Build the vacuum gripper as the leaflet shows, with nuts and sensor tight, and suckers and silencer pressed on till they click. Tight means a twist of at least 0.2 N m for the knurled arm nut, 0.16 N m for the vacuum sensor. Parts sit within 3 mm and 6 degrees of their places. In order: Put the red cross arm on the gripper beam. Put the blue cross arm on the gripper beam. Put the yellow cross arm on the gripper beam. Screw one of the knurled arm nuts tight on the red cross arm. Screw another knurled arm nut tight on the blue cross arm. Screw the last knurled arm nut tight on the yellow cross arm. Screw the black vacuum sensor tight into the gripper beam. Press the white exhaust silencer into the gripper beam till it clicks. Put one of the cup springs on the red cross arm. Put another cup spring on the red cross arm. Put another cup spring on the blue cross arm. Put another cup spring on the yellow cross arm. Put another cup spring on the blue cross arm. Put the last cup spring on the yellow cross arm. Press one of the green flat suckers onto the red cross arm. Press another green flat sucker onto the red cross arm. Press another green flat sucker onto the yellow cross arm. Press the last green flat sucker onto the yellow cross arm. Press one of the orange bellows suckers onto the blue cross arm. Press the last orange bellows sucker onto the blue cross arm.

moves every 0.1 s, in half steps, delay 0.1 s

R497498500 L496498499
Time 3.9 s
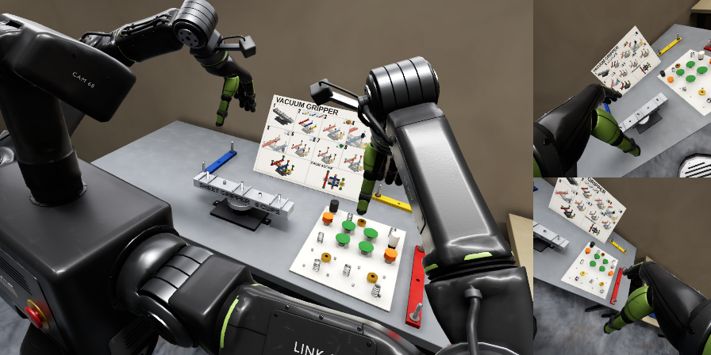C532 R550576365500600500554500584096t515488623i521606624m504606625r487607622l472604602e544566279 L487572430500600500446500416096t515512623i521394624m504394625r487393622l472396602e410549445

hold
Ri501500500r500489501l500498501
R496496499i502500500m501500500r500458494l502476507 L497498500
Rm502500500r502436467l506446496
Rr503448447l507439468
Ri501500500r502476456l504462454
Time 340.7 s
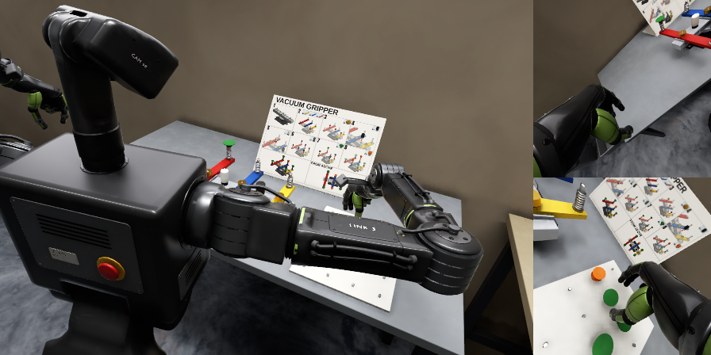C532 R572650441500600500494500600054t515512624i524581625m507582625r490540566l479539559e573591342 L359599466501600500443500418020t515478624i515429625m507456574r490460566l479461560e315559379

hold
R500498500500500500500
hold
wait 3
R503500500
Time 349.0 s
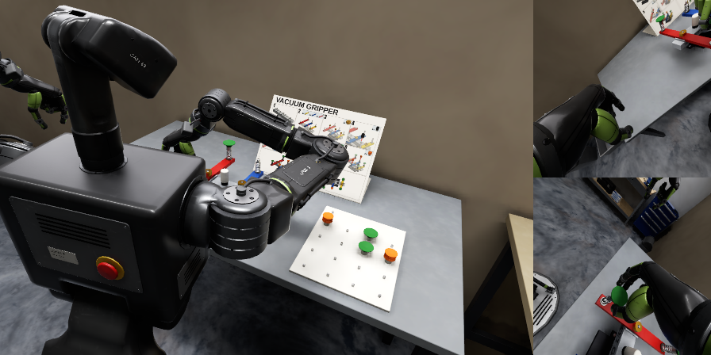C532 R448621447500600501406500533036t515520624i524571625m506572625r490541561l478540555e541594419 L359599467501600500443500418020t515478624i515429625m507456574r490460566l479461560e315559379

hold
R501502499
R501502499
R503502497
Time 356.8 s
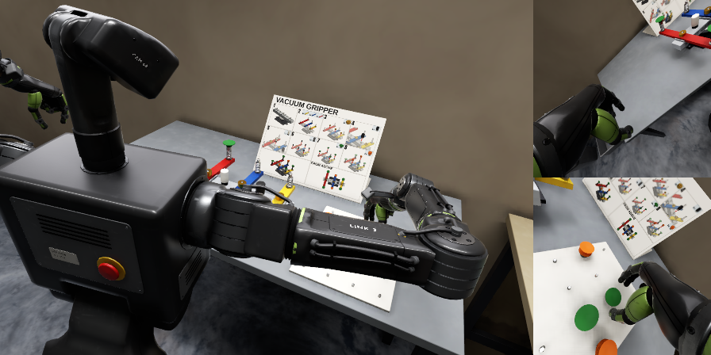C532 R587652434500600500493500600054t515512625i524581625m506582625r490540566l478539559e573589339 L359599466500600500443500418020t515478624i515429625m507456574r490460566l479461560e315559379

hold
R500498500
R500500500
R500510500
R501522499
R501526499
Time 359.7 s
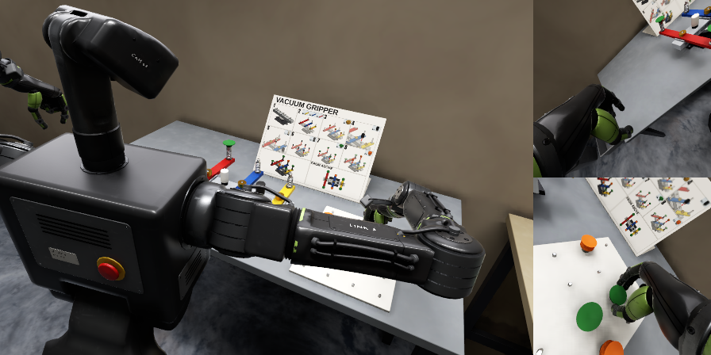C532 R587656434501600500494500600036t515521625i524573625m506572625r490540563l478539557e573590340 L359599466500600500443500418020t515478624i515429625m507456574r490460566l479461560e315559379

R471448513500498500500
R448440526500488500500
R427436536500480500500
R417440540500476500500
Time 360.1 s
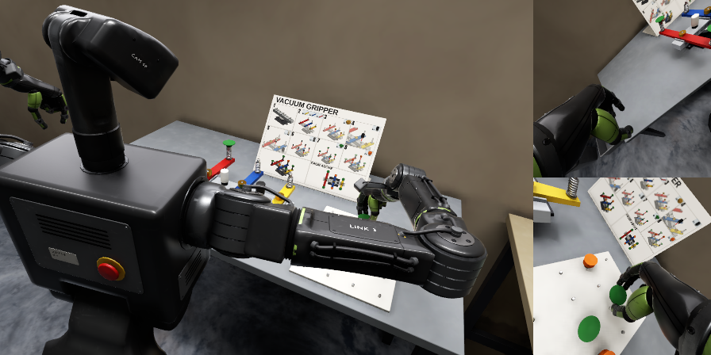C532 R577644439501600500486500599036t515521625i524573625m506572625r490541561l478540555e573590341 L359599466500600500443500418020t515478624i515429625m507456574r490460566l479461560e315559379

R416444541500478500500
R416446541499478501500e508508547
R416446541499478501500
R416444541501480501500
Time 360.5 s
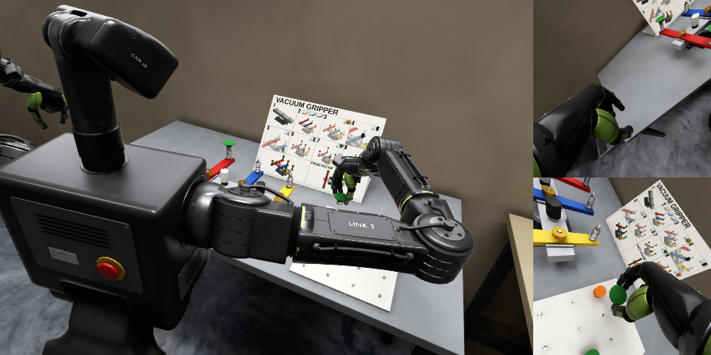C532 R559632448501600500469500595036t515521625i524572625m506572625r490541561l478540555e574592351 L359599467500600500443500418020t515478624i515429625m507456574r490460566l479461560e315559379

R413446538501480501500
R415444540500478500500
R414444543500478500500
R419448541500478500500
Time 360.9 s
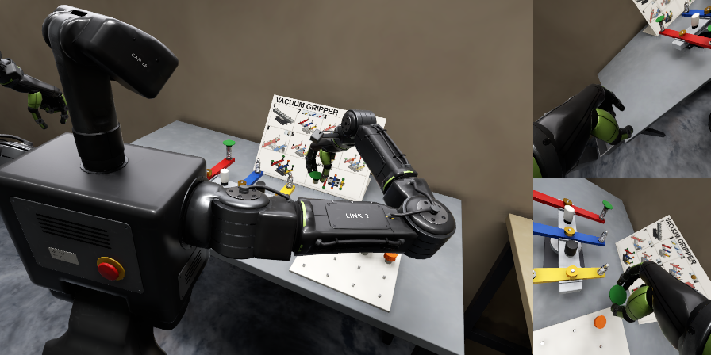C532 R540620457500600501455500589036t515521625i524572625m506572625r490541561l478540555e573593367 L359599467500600500443500418020t515478624i515429625m507456574r490460566l479461560e315559379

R427456536500480500500
R445472526501486501500e486492553
R462490515501492501500e492494529
R480510508e497500511
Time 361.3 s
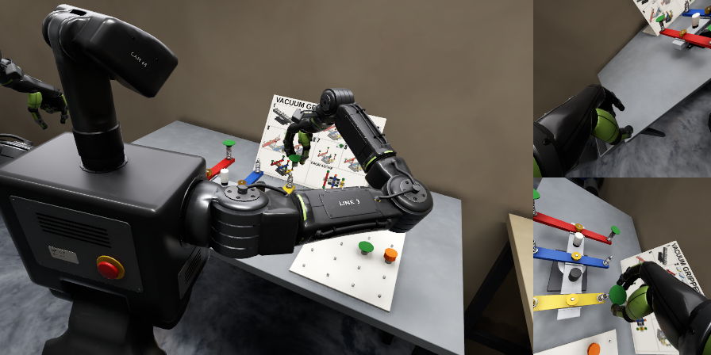C532 R528614463500600501445500583036t515521625i524572625m506572625r490541561l478540555e570592379 L359599467501600500443500418020t515478624i515429625m507456574r490460566l479461560e315559379

R493524501
R501516499
hold
hold
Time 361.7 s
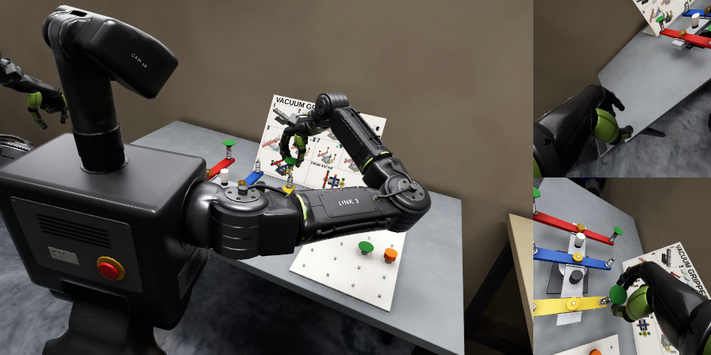C532 R527618463500600501445499583036t515521625i524572625m506572625r490541561l478540555e570593379 L359599467501600500443500418020t515478624i515429625m507456574r490460566l479461560e315559379

hold
R501500499
R504504499
R504508499t501505499i499497500
R504508499
R503508497
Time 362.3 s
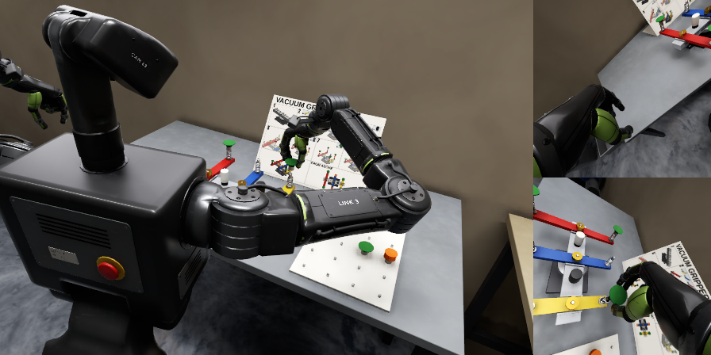C532 R528619464500600501445499583036t515521625i524573625m506572625r490541561l478540555e570594379 L359599467501600500443500418020t515478624i515429625m507456574r490460566l479461560e315559379

R501508499
R499508499
R499508499
R500506497
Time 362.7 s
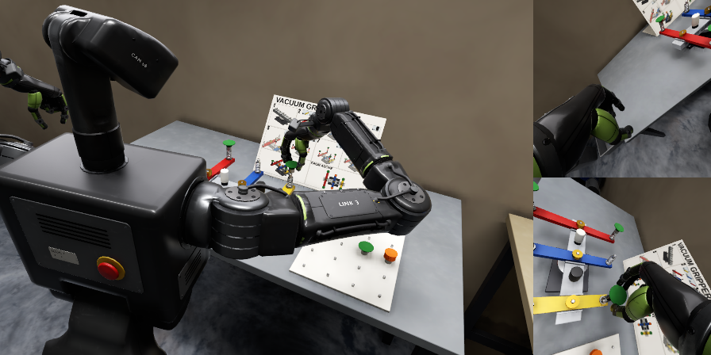C532 R528621464500600501445499583036t515521624i524573626m506571625r490541561l478540555e571594378 L359599467501600500443500418020t515478624i515429625m507456574r490460566l479461560e315559379

R500504497
R500502497
hold
R501500499
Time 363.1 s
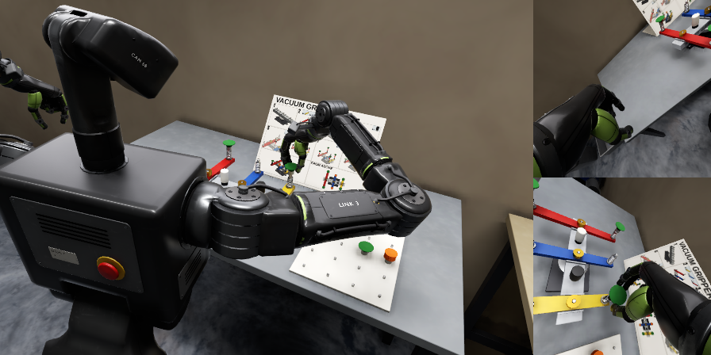C532 R528622463500600501445499583036t515521624i524573626m506571625r490541561l478540555e571595378 L359599467501600500443500418020t515478624i515429625m507456574r490460566l479461560e315559379

R501502499
R500502497
R501498499
R501498499
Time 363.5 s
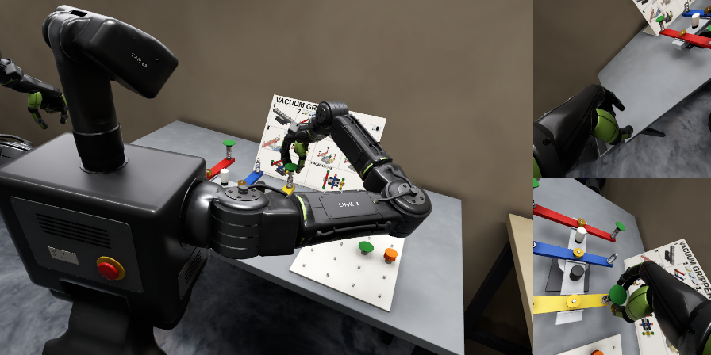C532 R528623463500600501445499583036t515521624i524573626m506571625r490541561l478540555e571595378 L359599467501600500443500418020t515478624i515429625m507456574r490460566l479461560e315559379

hold
hold
hold
hold
R500496497
